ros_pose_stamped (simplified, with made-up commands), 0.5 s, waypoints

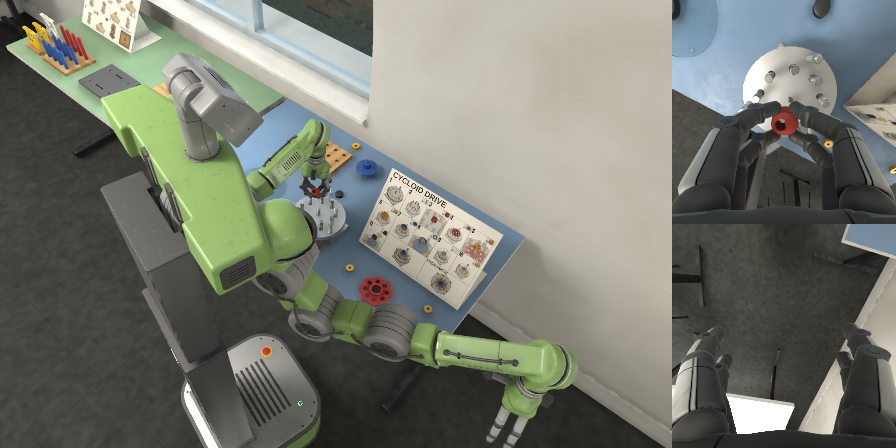R 371 -648 345, 0 0 -100, 87 49 0, 126, tips 18 -74 147, 18 74 147, -18 74 147, -18 -74 147. L 460 250 187, 0 0 -100, 74 -67 0, 7, tips 19 12 146, 18 -11 145, -18 -11 146, -18 13 145. Base. Camera -189 -716 1462, 38 50 -78, 82 -57 4
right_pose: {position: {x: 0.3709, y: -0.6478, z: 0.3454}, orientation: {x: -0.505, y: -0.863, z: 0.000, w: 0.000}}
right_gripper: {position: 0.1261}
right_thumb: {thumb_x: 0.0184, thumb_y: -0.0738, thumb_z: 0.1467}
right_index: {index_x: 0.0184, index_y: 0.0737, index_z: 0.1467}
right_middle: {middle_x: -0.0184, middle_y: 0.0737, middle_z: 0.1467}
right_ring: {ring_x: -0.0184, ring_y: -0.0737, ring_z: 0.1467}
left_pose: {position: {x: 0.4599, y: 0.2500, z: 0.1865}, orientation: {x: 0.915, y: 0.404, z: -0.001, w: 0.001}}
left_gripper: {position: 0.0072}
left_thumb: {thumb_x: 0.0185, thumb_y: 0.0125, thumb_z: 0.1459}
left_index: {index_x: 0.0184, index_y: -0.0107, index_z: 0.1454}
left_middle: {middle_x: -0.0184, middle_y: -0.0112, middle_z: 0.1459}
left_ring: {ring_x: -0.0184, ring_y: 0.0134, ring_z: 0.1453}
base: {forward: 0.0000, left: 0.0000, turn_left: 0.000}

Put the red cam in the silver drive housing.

right_pose: {position: {x: 0.3709, y: -0.6481, z: 0.3452}, orientation: {x: -0.505, y: -0.863, z: 0.000, w: 0.000}}
left_pose: {position: {x: 0.4630, y: 0.2304, z: 0.1635}, orientation: {x: 0.989, y: 0.149, z: 0.001, w: 0.003}}
left_gripper: {position: 0.0000}
left_thumb: {thumb_x: 0.0183, thumb_y: 0.0084, thumb_z: 0.1443}
left_index: {index_x: 0.0194, index_y: -0.0038, index_z: 0.1425}
left_middle: {middle_x: -0.0174, middle_y: -0.0054, middle_z: 0.1438}
left_ring: {ring_x: -0.0174, ring_y: 0.0077, ring_z: 0.1431}
base: {forward: 0.0000, left: -0.0001, turn_left: 0.000}
